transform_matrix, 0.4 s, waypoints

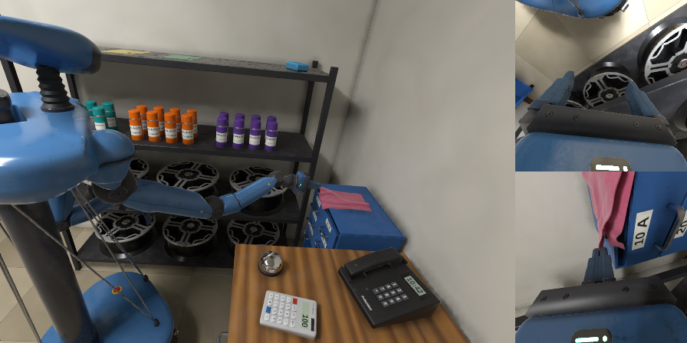R 877 -457 923, 82 -53 -21, -17 12 -98, 2. L 302 212 609, 14 0 -99, 0 100 0, 94. Camera -105 -918 1513, 67 58 -47, 69 -72 9
right matrix: -0.538 -0.173 0.825 0.877 -0.843 0.117 -0.526 -0.457 -0.006 -0.978 -0.209 0.923; gripper: 0.002
left matrix: -0.991 0.000 0.137 0.302 0.000 1.000 0.000 0.212 -0.137 0.000 -0.991 0.609; gripper: 0.094

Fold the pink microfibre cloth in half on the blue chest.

right matrix: -0.550 -0.172 0.818 0.874 -0.835 0.117 -0.537 -0.455 -0.003 -0.978 -0.208 0.927; gripper: 0.000
